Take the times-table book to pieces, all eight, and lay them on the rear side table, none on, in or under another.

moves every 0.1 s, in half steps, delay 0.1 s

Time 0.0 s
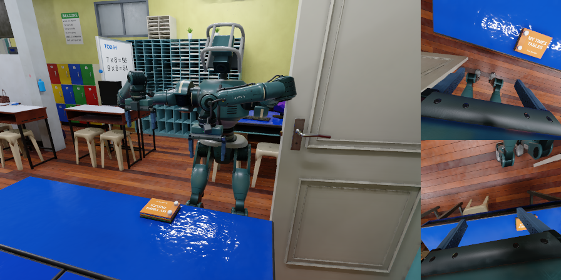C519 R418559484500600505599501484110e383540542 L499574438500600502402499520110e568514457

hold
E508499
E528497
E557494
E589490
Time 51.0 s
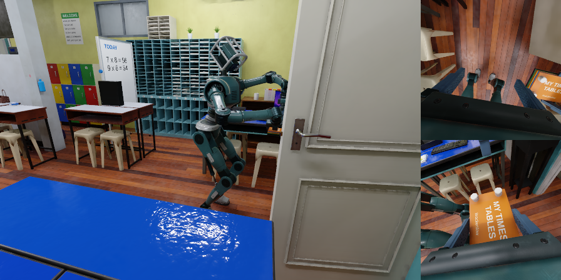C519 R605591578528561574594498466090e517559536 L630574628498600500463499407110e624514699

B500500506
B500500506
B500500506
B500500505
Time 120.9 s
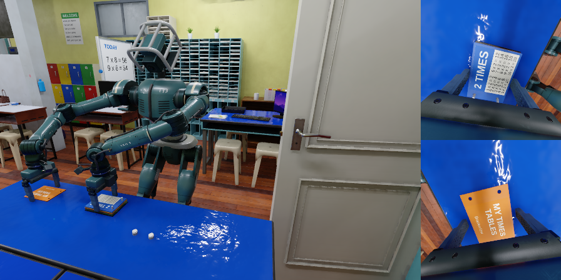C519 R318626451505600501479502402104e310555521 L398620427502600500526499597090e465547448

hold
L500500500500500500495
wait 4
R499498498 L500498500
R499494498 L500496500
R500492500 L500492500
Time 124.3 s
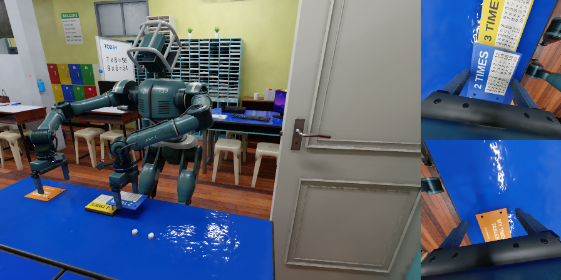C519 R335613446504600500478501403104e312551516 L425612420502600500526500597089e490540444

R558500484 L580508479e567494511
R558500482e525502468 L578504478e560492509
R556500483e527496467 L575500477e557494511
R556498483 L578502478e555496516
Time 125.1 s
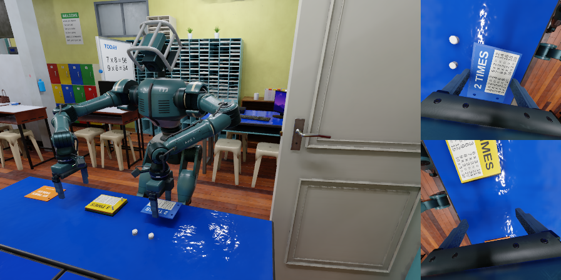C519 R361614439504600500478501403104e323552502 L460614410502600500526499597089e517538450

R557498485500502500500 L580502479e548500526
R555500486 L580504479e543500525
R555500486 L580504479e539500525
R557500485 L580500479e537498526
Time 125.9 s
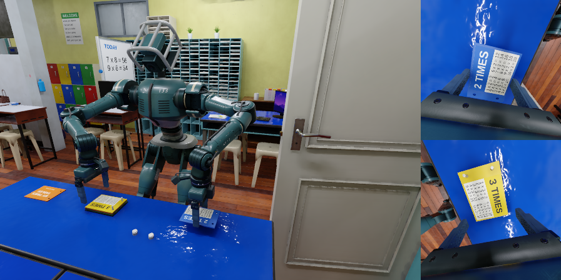C519 R386613433504600500477501403104e340554490 L495615401502600500526499597089e534538461

R531514491 L565508484
R518520492 L549516488
R511524495 L533524490
R510524498 L523530493
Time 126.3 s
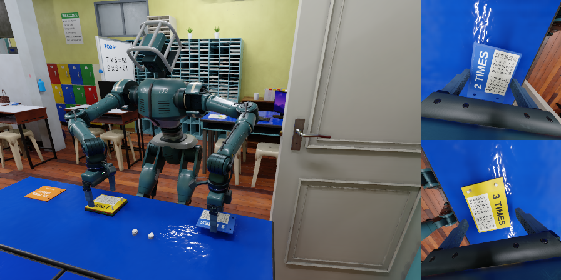C519 R392617431504600500477501403104e347555487 L508617398502600500526499597089e537540463

R510520498 L516530496
R510516498 L512522497
R506510498 L506514498
hold
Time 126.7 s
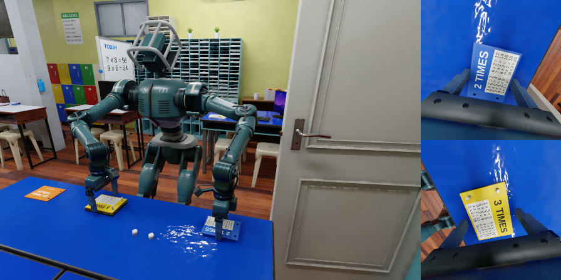C519 R394621430504600500477501403104e349557487 L512623397502600500526499597089e537542463

R500500500 L500500500
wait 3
R501500502
L501502502
R501502502 L501504502
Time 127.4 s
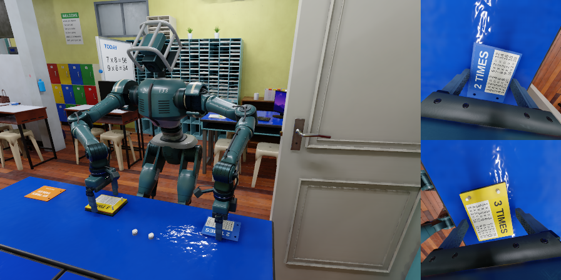C519 R394621430505600500477501403104e350558487 L512623397502600500526499597089e536543463

R500504500500498500500 L501504502
R501506502 L501504502
L501504502
R501504502 L501504502
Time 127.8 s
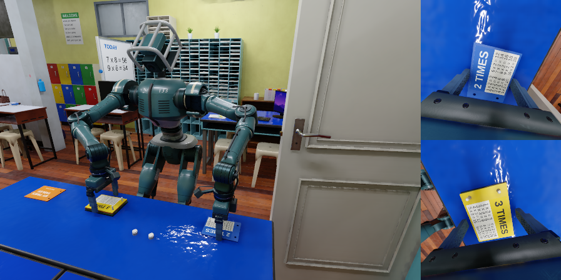C519 R394622431505600500478501403104e350558487 L512624397502600500526499597089e536543463

L501504502
R500504500500498500500
R500500500500500500500 L500500500
hold
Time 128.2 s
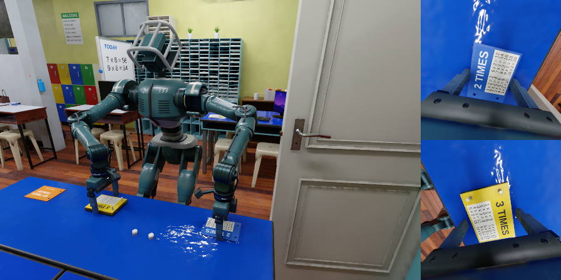C519 R394623431505600500478501402104e350558487 L512625397502600500526499597089e536543463

hold
hold
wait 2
R500500500500500500495 L500500500500500500515
hold
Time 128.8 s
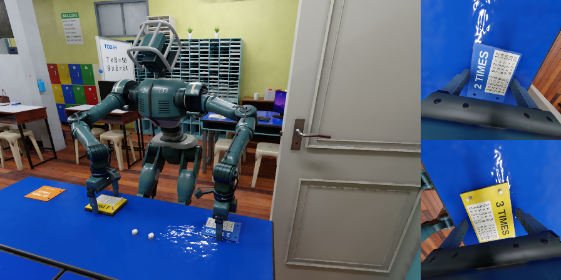C519 R395623431505600500478501403104e350558487 L512625397502600500526499597089e536543463

hold
R500500500500498500495
hold
R500500500500500500495
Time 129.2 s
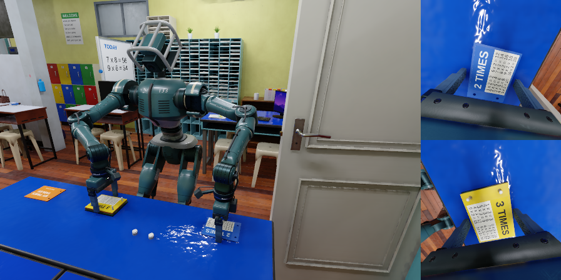C519 R395623431505600500478501402094e350558487 L512625397502600500526499597104e536543463

hold
R500500500500500500495
hold
R500500500500500500495
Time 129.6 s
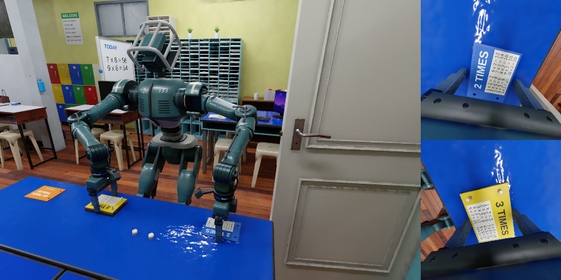C519 R395623431505600500478501402090e350558487 L512625397502600500526499597104e536543463

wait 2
R500500500500500500504
R500498500 L500498500
R500496500 L500494500
R499492498 L501492497
R499490498 L501490497
R499490498 L500490500
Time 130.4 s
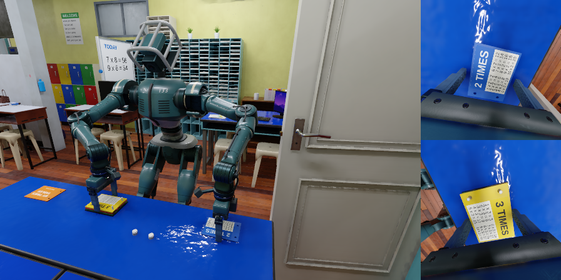C519 R395622431505600500478501402089e349558487 L512624397502600500526499597104e537543463

R500490500 L499490503
R500490500 L498490501
R500490500 L500490500
R500490500 L500490500
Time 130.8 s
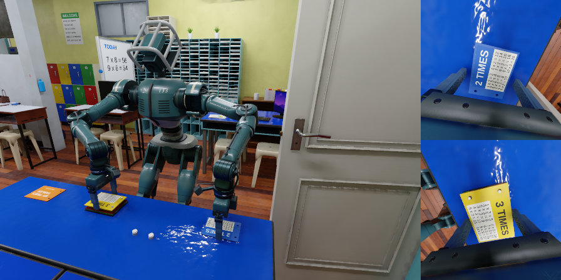C519 R394620431504600500478501402089e349557486 L512621397502600500526499597104e537542464

R500490500 L500490500
R500490500 L500490500
R500488500 L500490500
R501488502 L500490500
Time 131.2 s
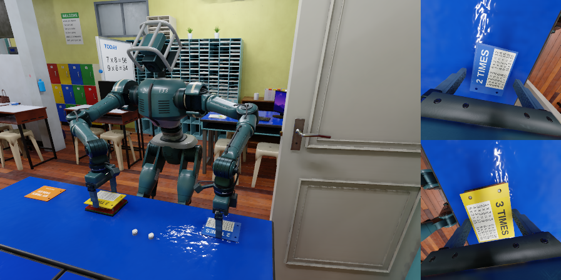C519 R394617431505600500478501402089e349556486 L512619397502600500526499597104e538541464

R501490502 L500490500
R500490500 L500490500
R500492500 L500492500
R500496500
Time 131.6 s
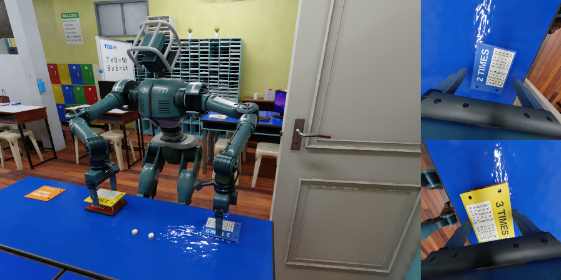C519 R395615431505600500478501402089e348555486 L512617397502600500526499597104e538541464

hold
hold
R488498503
R474496506
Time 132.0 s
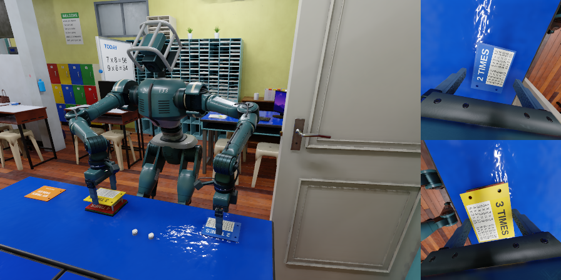C519 R394614431505600500478501402089e348554486 L512616397502600500526499597104e539540465

R459492511502500499500
R446492516
R436498518
R432504520
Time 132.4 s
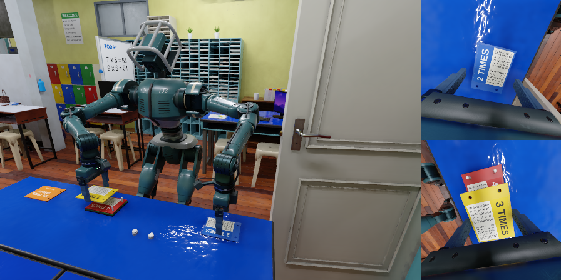C519 R384613434505600500478501402089e341554489 L512616397502600500526499597104e539540465

R432506518
R430506519
R430508519
R436512518
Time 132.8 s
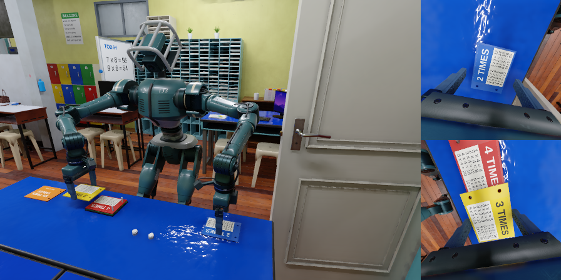C519 R368614438505600500478502402089e330553497 L512616397502600500526499597104e539540465

R453518513
R472524510
R479528507
R481530506
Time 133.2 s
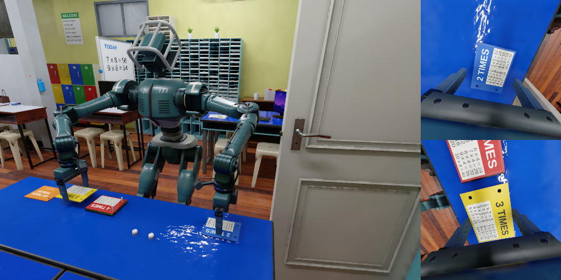C519 R359619441505600501478502402089e324554502 L512616397502600500526499597104e539540465

R486524504
R490518502
hold
hold
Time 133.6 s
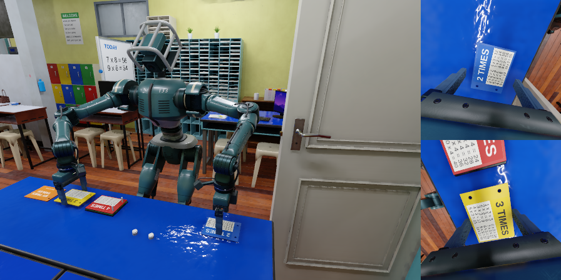C519 R356624441505600501478502402089e323556504 L512616397502600500526499597104e539540465

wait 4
R500498500
hold
hold
hold
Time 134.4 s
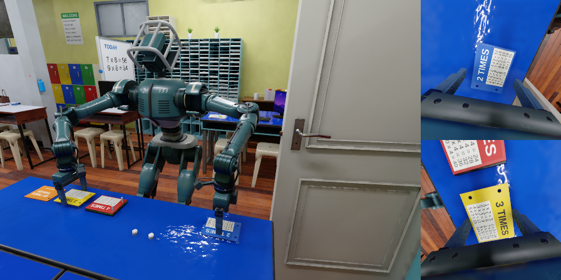C519 R356623441505600501478502402089e323556504 L512616397502600500526499597104e539540465

hold
R500502500
hold
R502504499
R501504497
R499504498
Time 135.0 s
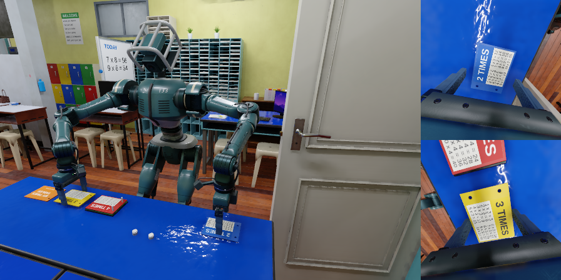C519 R357624441505600501478502402089e323557504 L512616397502600500526499597104e539540465

R500504500
R500504500
R500504500
R500504500
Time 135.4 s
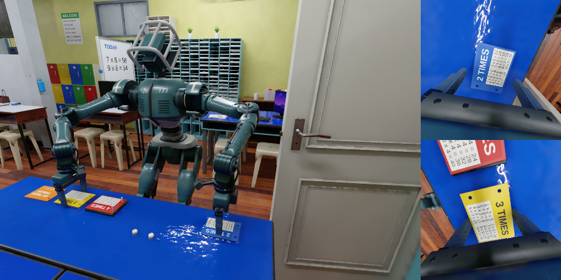C519 R356625441505600501478502402089e323557504 L512616397502600500526499597104e539540465

R500504500
R500504500
R500504500
hold
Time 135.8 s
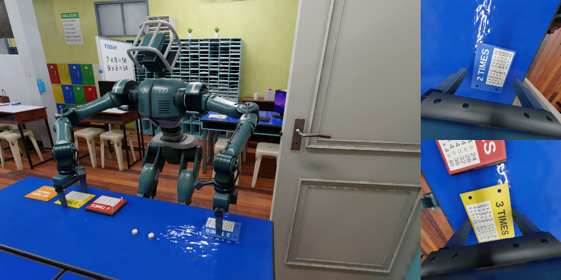C519 R356626441505600500478501402089e324558504 L512616397502600500526499597104e539540465

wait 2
R501502502500500500521
hold
R500502500
hold
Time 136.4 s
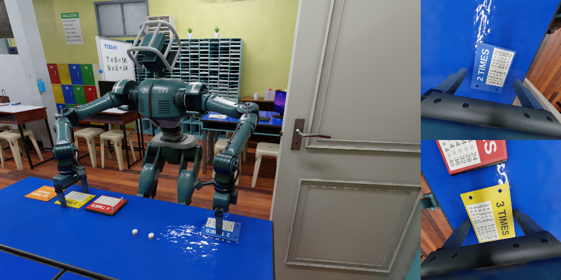C519 R356626441505600500478501402101e323558504 L512616397502600500526499597104e539540465

hold
hold
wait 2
R500496500 L488494503
R500492500 L473488507500498500500
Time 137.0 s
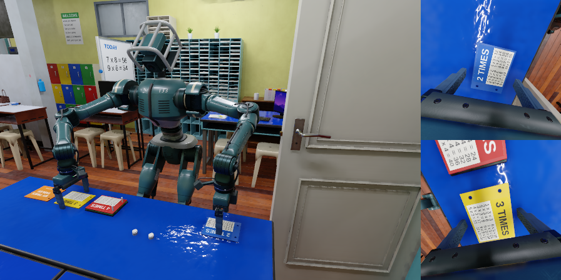C519 R356626441505600500478501402110e324558504 L512616397502600500526499597104e539540465

R499486498 L459482511
R500482500 L450478515
R500482500 L440482517
R500482500 L434490519e486492487
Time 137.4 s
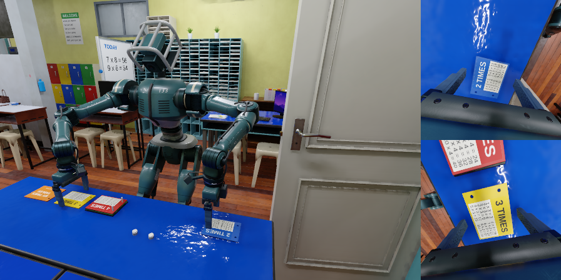C519 R357623441505600500478501402110e323556504 L502612400502600500525499597104e538539464

R500482500 L430494519e480492483
R500482500 L423498517e474494479
R498480501 L421500518e468502476
R497480503 L423500517e466506475
